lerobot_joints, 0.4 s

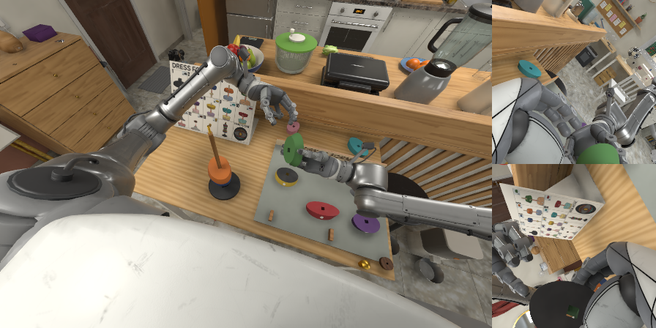R joints 50 65 -91 130 46 20 155, 433 -21 262, -24 84 49, 43 55 -72, 59, tips 12 9 134, 25 84 135, 7 84 135, -11 44 71. L joints 41 38 -24 109 113 -75 47, 505 30 302, -79 -56 -25, -61 74 28, 51, tips 13 -17 134, 25 -85 136, 6 -84 135, -11 -43 72. Torso joints 812. Base. Camera 121 21 655, 49 16 -86, 31 -95 0
{"right_j1.pos": 50.1, "right_j2.pos": 64.8, "right_j3.pos": -91.3, "right_j4.pos": 130.4, "right_j5.pos": 46.1, "right_j6.pos": 20.3, "right_j7.pos": 154.8, "right_grip.pos": 57, "right_thumb_x.pos": 11.8, "right_thumb_y.pos": 8.9, "right_thumb_z.pos": 133.7, "right_index_x.pos": 24.7, "right_index_y.pos": 84.1, "right_index_z.pos": 135.4, "right_middle_x.pos": 6.5, "right_middle_y.pos": 84.1, "right_middle_z.pos": 134.8, "right_ring_x.pos": -10.7, "right_ring_y.pos": 43.5, "right_ring_z.pos": 71.4, "left_j1.pos": 40.6, "left_j2.pos": 38.4, "left_j3.pos": -24.3, "left_j4.pos": 109.2, "left_j5.pos": 113.1, "left_j6.pos": -74.8, "left_j7.pos": 46.8, "left_grip.pos": 49, "left_thumb_x.pos": 13.1, "left_thumb_y.pos": -17.4, "left_thumb_z.pos": 134.4, "left_index_x.pos": 25.4, "left_index_y.pos": -84.7, "left_index_z.pos": 135.6, "left_middle_x.pos": 6.5, "left_middle_y.pos": -84.2, "left_middle_z.pos": 135.2, "left_ring_x.pos": -10.7, "left_ring_y.pos": -43.4, "left_ring_z.pos": 71.6, "t1.pos": 812.4, "forward.pos": 0.0, "left.pos": 0.0, "turn_left.pos": 0.0}

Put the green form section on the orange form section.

{"right_j1.pos": 49.9, "right_j2.pos": 64.6, "right_j3.pos": -91.0, "right_j4.pos": 130.5, "right_j5.pos": 46.3, "right_j6.pos": 19.9, "right_j7.pos": 154.6, "right_grip.pos": 43, "right_thumb_x.pos": 13.9, "right_thumb_y.pos": 20.3, "right_thumb_z.pos": 133.4, "right_index_x.pos": 24.0, "right_index_y.pos": 75.5, "right_index_z.pos": 133.8, "right_middle_x.pos": 6.5, "right_middle_y.pos": 81.7, "right_middle_z.pos": 134.1, "right_ring_x.pos": -11.0, "right_ring_y.pos": 43.5, "right_ring_z.pos": 70.5, "left_j1.pos": 40.5, "left_j2.pos": 38.5, "left_j3.pos": -24.3, "left_j4.pos": 109.5, "left_j5.pos": 113.0, "left_j6.pos": -74.7, "left_j7.pos": 47.0, "left_grip.pos": 49, "left_thumb_x.pos": 13.3, "left_thumb_y.pos": -17.2, "left_thumb_z.pos": 134.4, "left_index_x.pos": 25.6, "left_index_y.pos": -83.9, "left_index_z.pos": 135.8, "left_middle_x.pos": 6.4, "left_middle_y.pos": -83.6, "left_middle_z.pos": 135.1, "left_ring_x.pos": -11.2, "left_ring_y.pos": -43.4, "left_ring_z.pos": 71.5, "t1.pos": 812.5, "forward.pos": 0.0, "left.pos": 0.0, "turn_left.pos": 0.0}
